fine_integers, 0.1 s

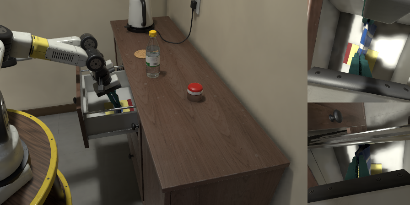R 680 -27 128, 26 -15 -95, -72 63 -30, 5. L 751 54 135, 13 -32 -94, -71 63 -31, 3. Camera -87 -698 884, 68 42 -60, 52 -85 0
68020,-2728,12802,-12224,26783,-3733,521,75149,5418,13525,12304,-28307,5412,326

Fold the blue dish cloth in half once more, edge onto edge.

67953,-2758,12648,-12233,26776,-3745,0,75159,5427,13565,12320,-28303,5442,0
